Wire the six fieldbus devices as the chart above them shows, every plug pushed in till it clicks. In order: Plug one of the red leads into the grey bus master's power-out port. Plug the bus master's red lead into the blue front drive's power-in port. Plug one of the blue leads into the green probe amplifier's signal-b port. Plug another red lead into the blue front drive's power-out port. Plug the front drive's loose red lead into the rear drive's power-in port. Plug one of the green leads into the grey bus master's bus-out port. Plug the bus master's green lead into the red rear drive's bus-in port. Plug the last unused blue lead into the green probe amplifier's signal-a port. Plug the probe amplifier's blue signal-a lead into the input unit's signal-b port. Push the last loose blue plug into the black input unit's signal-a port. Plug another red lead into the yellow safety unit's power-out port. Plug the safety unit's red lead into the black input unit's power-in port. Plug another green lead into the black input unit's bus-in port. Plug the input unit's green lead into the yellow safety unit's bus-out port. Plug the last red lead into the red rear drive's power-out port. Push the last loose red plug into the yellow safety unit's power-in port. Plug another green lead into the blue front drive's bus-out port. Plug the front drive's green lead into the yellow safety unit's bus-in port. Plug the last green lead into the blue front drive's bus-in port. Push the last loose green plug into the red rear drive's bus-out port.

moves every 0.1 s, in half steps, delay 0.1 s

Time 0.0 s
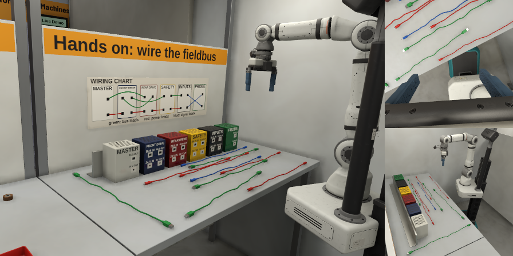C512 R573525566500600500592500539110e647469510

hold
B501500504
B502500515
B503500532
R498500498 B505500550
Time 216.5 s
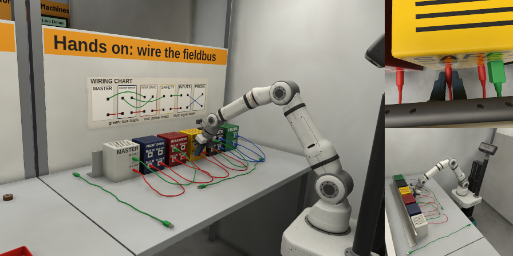C512 R512618622467589531568500574010e595523551

R487500511
R485500513
hold
hold
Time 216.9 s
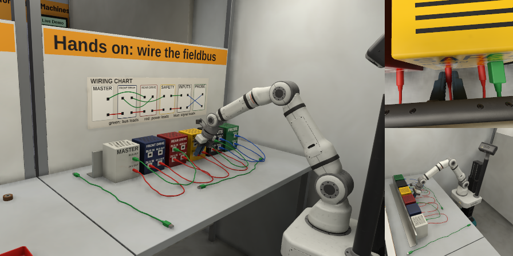C512 R512618622467589531568500573010e594524551

hold
R498502502502500502500
R498500502504500504519
hold
hold
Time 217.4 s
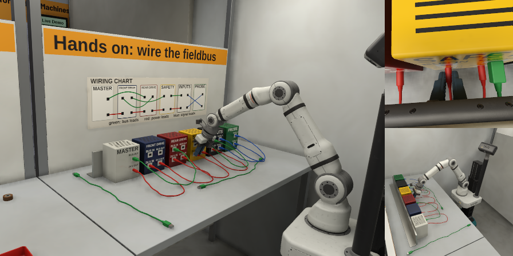C512 R512617623466589532568500573017e595523551

hold
R502496498
R509482491
R517466481500498500500
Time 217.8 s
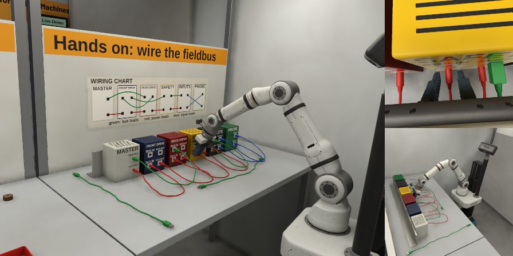C512 R512617623466588532568500573029e596522550

R526452468500490500500
R529448456500482500500
R527454440500474500500
R519466427500468500500
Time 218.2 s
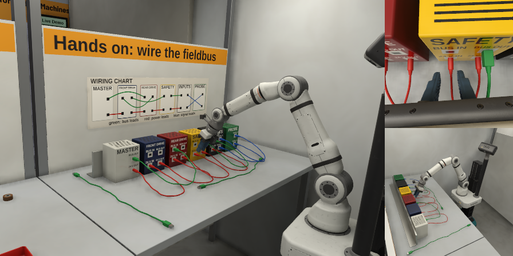C512 R518607615463588529561500580029e605515542

R512480425500464500500
R507490428498464500500
R503496432498464500500
R501498434500464500500
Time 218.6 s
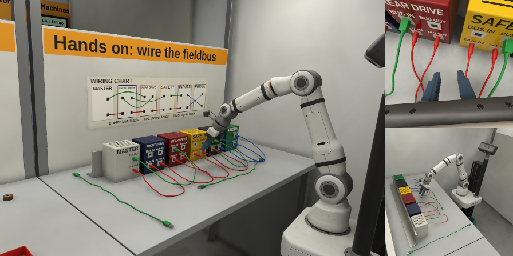C512 R520603599456588518538500593029e612511535

R501500434500464500500
R501500436498464498500
R501500438498464498500
R501502438500464500500
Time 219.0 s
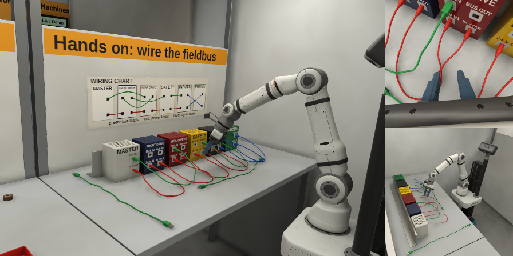C512 R520603584454588505511500599029e614509531

R501500438500464500500
R501500438500464500500
R501500438498462500500
R501502438498464500500
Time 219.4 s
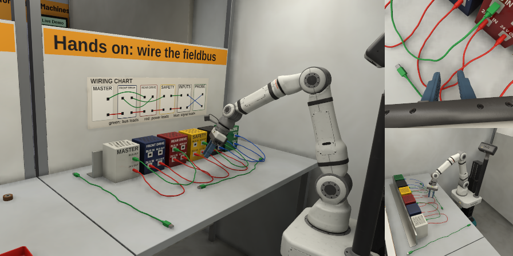C512 R521603570454588493483499599029e616508528

R501504436500464500500
R501506432500464500500
R499510430500464500500
R497518428500464500500
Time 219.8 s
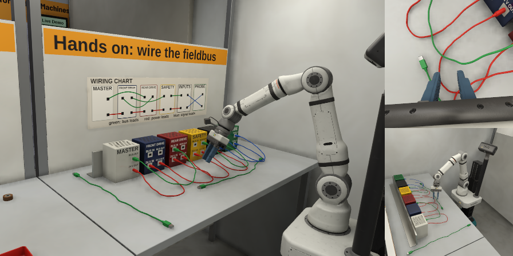C512 R521604556457588480457500590029e616508526

R497530430498466500500
R495544437498468500500
R493552457500476500500
R494552475500486500500
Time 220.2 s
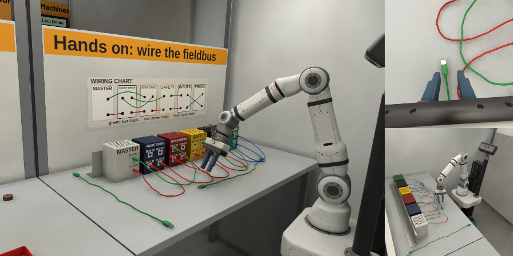C512 R520612542464588470436500577029e610509526

R497544492
R496536500
R498520500500500500500
R500506500
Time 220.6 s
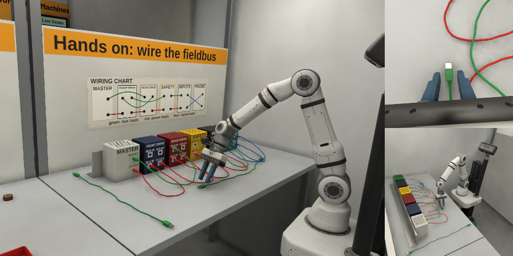C512 R519621540465588469433500574029e605511528

hold
hold
hold
R500502498
R500506498
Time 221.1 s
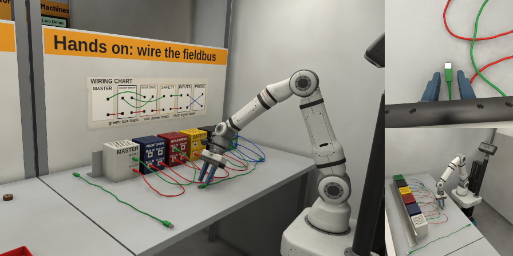C512 R519622540465588469433500574029e605511528

R500508496
R500508498
R500508498
R500510500
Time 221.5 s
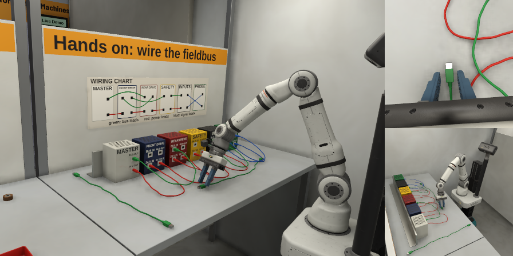C512 R519624539465588469433500574029e604512528

R500508500
R500508500
R500508500
R500506500
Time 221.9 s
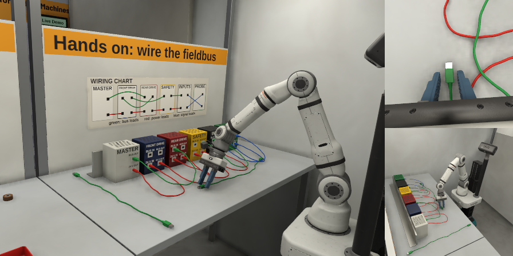C512 R519626539465588469433500574029e603512529

R500506500
R500506500
R500500500
hold
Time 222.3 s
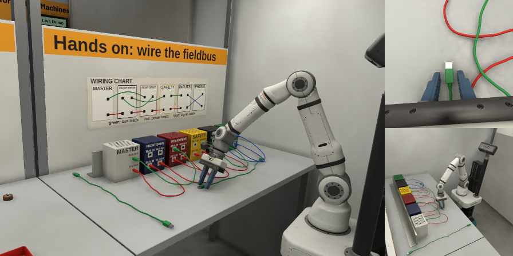C512 R519626539465588469433500574030e603512529

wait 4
R500500500500500500470
hold
hold
hold
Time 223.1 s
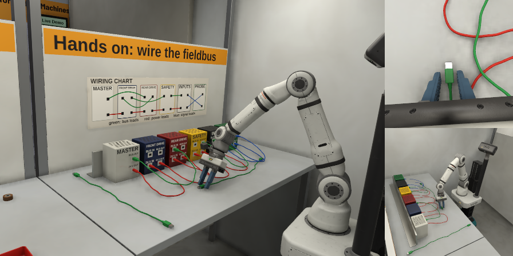C512 R519626539465588469433500574019e603512529

hold
hold
hold
hold
R500478498
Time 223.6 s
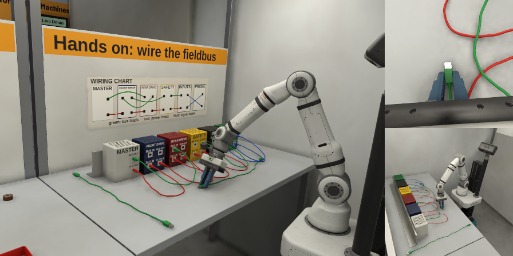C512 R519626539465588469433500574014e603512529

R500454494
R501434486500506500500
R498424474500512500500
R497418458500518500500
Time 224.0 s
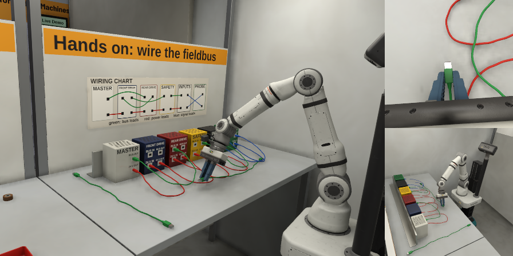C512 R519613536464588470436500577014e611509524

R496418442498520500500
R495422429498522500500
R494430423500524500500
R494436417500526500500
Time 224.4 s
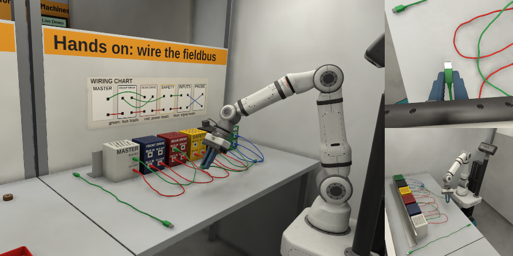C512 R518596522459589477450500587014e624505516

R494440415498528500500
R492442413498530500500
R492442413498530502500
R488440417498530502500
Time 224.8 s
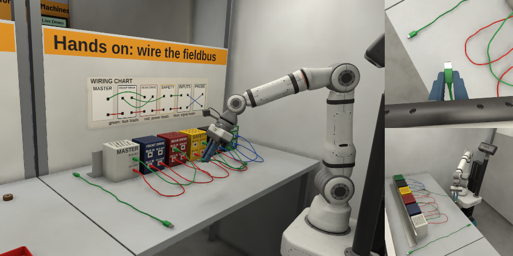C512 R516583503455588487471499596014e632504511

R483442429498530500500
R469464480498532500500
R459490539498534500500
R460512579498536500500
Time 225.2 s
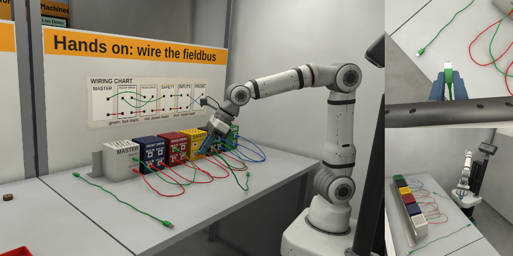C512 R510575498453588497494500600014e628504510

R469530594500536500500
R473536600502534500500
R474538602502534500500
R474540600500534500500
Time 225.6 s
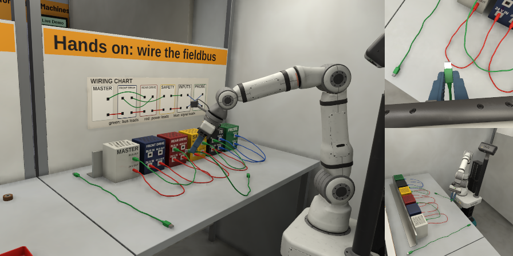C512 R504582519454588509520500598014e620506512

R474538600500534500500
R474538600502532500500
R473540598502530500500
R469540596502530500500
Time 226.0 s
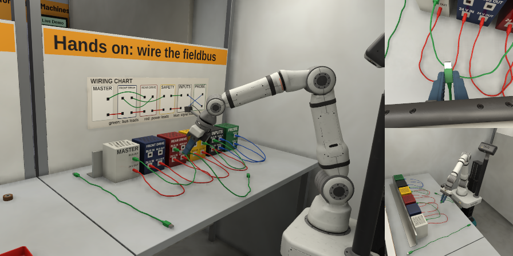C512 R498591541458589520543500590014e609508516

R465540596500528500500
R461540591500526500500
R459540587502524502500
R454536573502520502500
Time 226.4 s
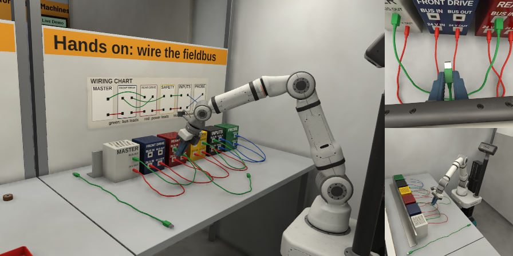C512 R489600560463589528560500580014e595515523

R450530558500516500500
R452520547500512500500
R459512539
R470504530502502500500
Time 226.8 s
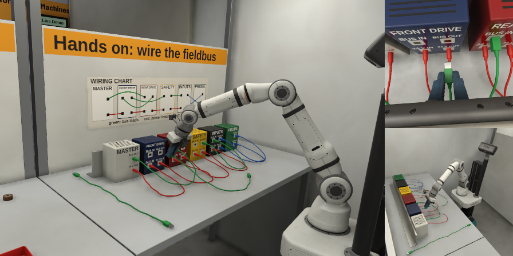C512 R479604571465589531567500574014e584523528

R478502522
R487500511
hold
hold
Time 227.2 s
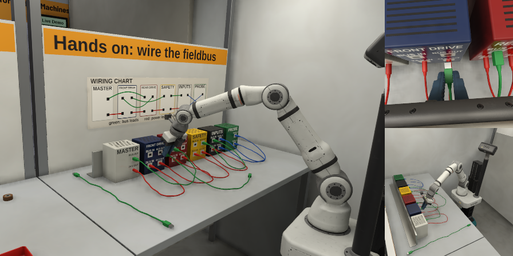C512 R476605574466588532568500574014e581525530

hold
R500500502
R496500506
R491500511
R489500513
